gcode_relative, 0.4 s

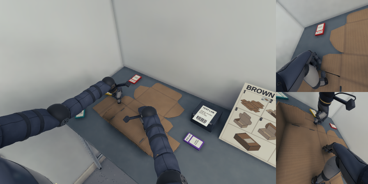R 606 28 865, 3 1 -100, 78 63 3, 96, tips 16 -10 122, 21 106 124, 4 106 125, -13 107 122, -28 104 102. L 699 240 853, -14 -13 -98, -89 -42 18, 16, tips 17 -26 106, 16 -71 110, 7 -44 74, -10 -40 66, -22 -39 59. Base. Camera 112 -276 1655, 61 39 -69, 47 -88 -9

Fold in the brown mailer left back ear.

T1 G91 G1 X0.0 Y0.0 Z0.0 A0.0 B0.0 C0.0 S86.2
T2 G91 G1 X-0.6 Y-0.3 Z6.5 A-8.4 B2.4 C-0.5 S0.9
T2 M100 (index) 0.8 3.8 -2.7
